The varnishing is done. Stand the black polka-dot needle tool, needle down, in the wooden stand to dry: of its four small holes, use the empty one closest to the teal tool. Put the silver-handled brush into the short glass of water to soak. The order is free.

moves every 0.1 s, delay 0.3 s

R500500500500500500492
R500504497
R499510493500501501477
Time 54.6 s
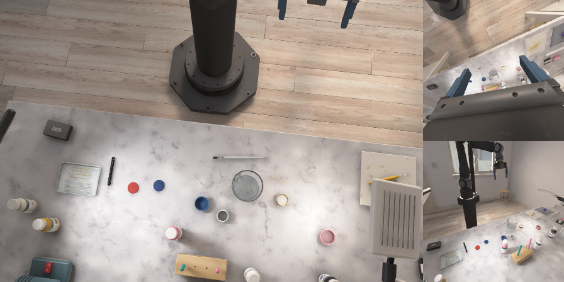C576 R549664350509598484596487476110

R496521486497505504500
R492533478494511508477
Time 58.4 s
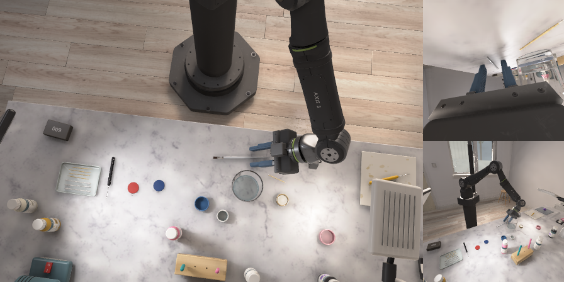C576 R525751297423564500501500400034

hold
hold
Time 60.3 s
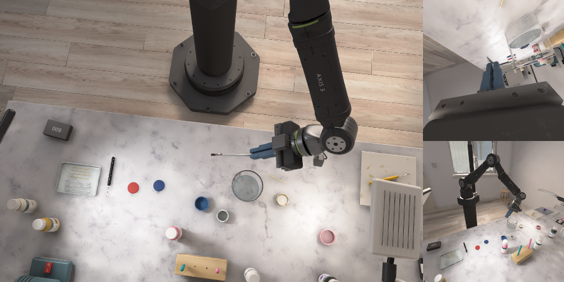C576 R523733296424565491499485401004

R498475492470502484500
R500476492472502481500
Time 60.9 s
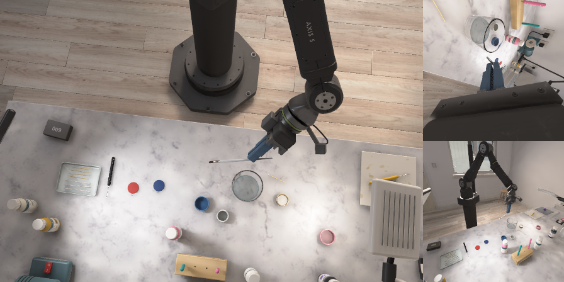C576 R522716290446565447476427435004

R509476495485502469500
R511477495489502469500
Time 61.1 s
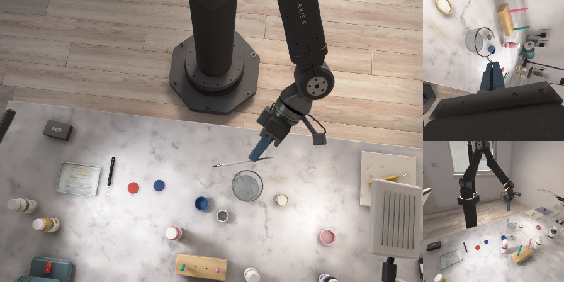C576 R522712289455565439465424445004

R514479495492502470500
R517484492495502476500
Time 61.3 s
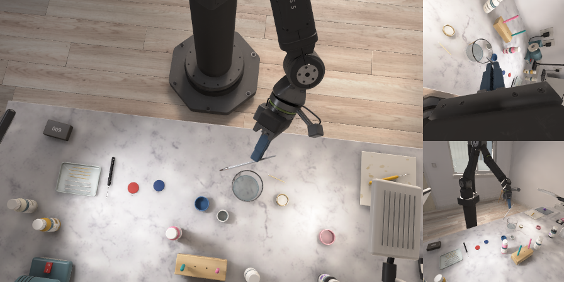C576 R524707288468566432447428455004

R518490490498501484500
R515500489499500492500
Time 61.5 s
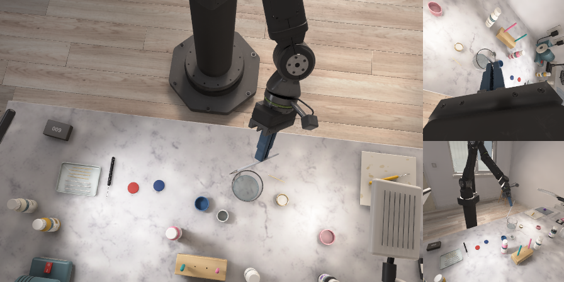C576 R526702287482566428431439461004

R509506491500500497500
R504506494
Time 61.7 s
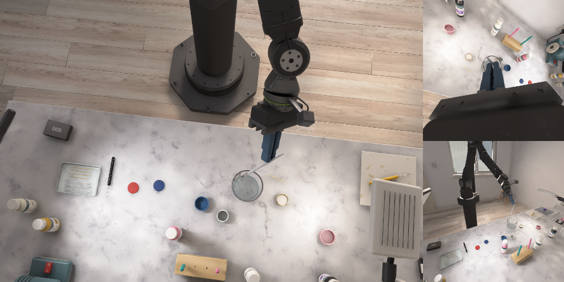C576 R531699285492567426421451464004

hold
hold
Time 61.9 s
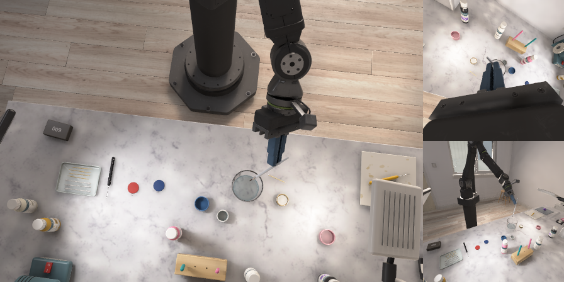C576 R533700283494567426419453464004

R500507500
R499515500
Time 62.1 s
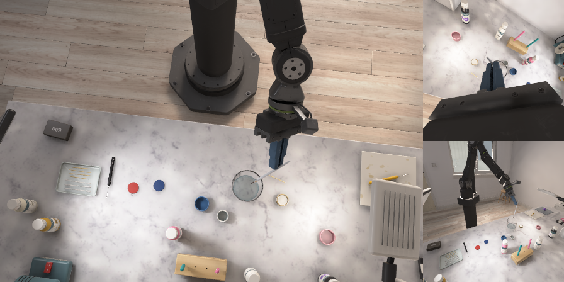C576 R533701282494567426419453464004

R497528499
R494536498
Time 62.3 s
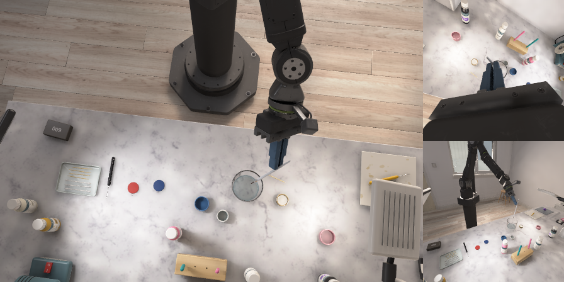C576 R533701282494567426419453464004

R492540496
R491535496
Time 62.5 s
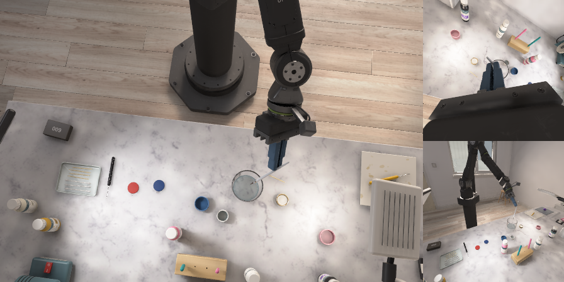C576 R533706282494567426419453464004

R492528497
R495519498
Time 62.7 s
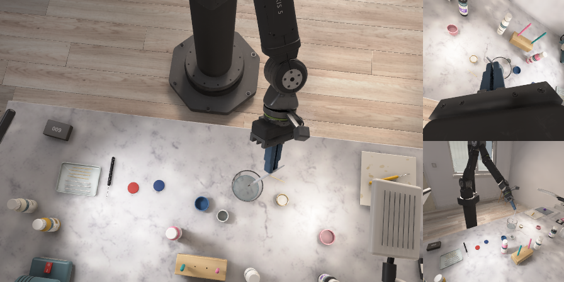C576 R531715281494567426419453464004

R498512499
R499508500
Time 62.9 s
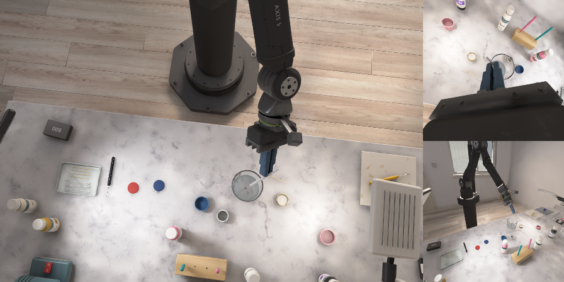C576 R529721281494567426419453464004

R499505500
hold
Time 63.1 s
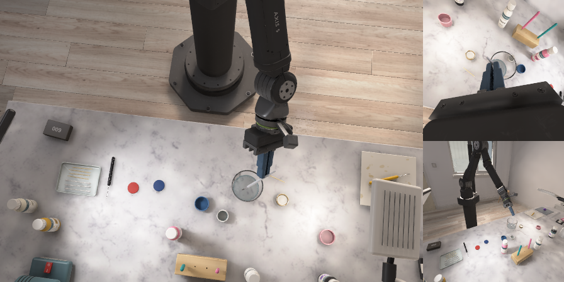C576 R529724280494567426419453464004

R500502500
hold
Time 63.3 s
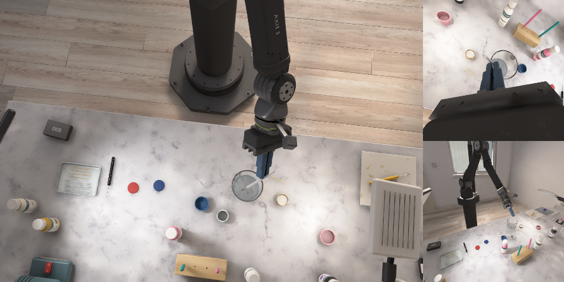C576 R529725280494567426419453464004

hold
hold
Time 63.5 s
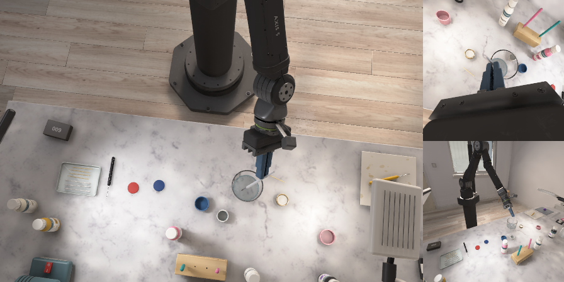C576 R529726280494567426419453464004

hold
R500500500500500500515
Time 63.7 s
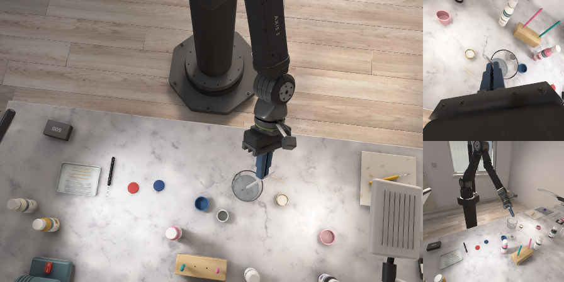C576 R529726280494567426419453464004

R500500500500500500513
hold
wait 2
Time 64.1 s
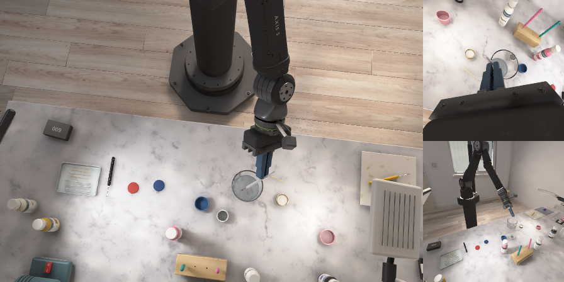C576 R529726280494566425419453464016

R500494504
R500487508
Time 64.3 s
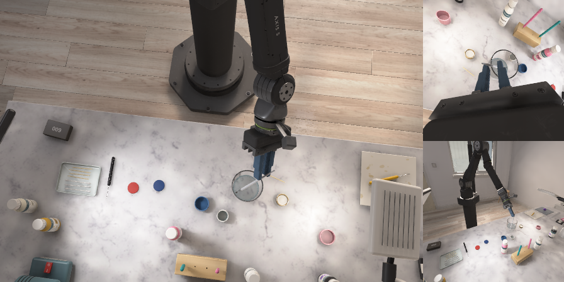C576 R529726280494567426419453464018

R498479512499501499500
R492474512499502499500
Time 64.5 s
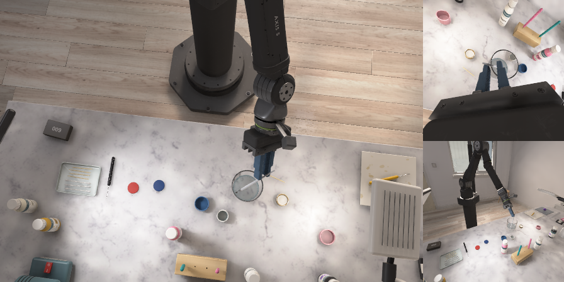C576 R529725280494567426419453464017

R479471508498508496505
R467472502498515491503
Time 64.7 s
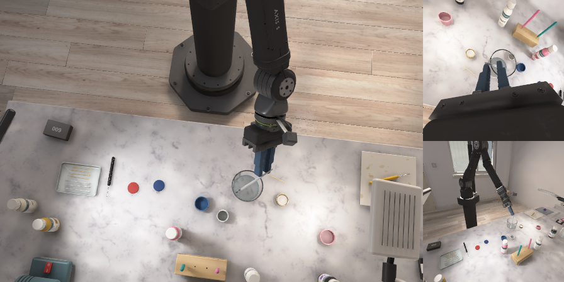C576 R529722282494566425419453464017

R461478500499522486500
R460483500500526482500
